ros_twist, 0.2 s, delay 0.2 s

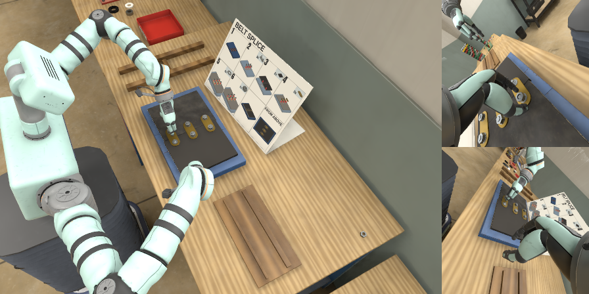R 432 -266 999, 0 0 -100, 41 91 0, 17, tips 13 19 105, 13 60 105, 5 36 62. L 451 16 910, 0 1 -100, 3 100 1, 19, tips 13 -18 104, 13 -62 105, 5 -37 62. Base. Camera 290 -717 1887, 25 50 -83, 90 -44 0

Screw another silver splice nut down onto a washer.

right_twist: {linear: {x: 0.000, y: -0.002, z: 0.000}, angular: {x: 0.00, y: 0.00, z: 0.00}}
right_gripper: {position: 0.017}
right_thumb: {thumb_x: 0.000, thumb_y: 0.000, thumb_z: 0.000}
right_index: {index_x: 0.000, index_y: 0.000, index_z: 0.000}
right_middle: {middle_x: 0.000, middle_y: 0.000, middle_z: 0.000}
left_twist: {linear: {x: 0.000, y: 0.000, z: 0.000}, angular: {x: -0.01, y: 0.02, z: 1.68}}
left_gripper: {position: 0.019}
left_thumb: {thumb_x: 0.000, thumb_y: 0.000, thumb_z: 0.000}
left_index: {index_x: 0.000, index_y: 0.000, index_z: 0.000}
left_middle: {middle_x: 0.000, middle_y: 0.000, middle_z: 0.000}
cmd_vel: {linear: {x: 0.000, y: 0.000}, angular: {z: 0.00}}
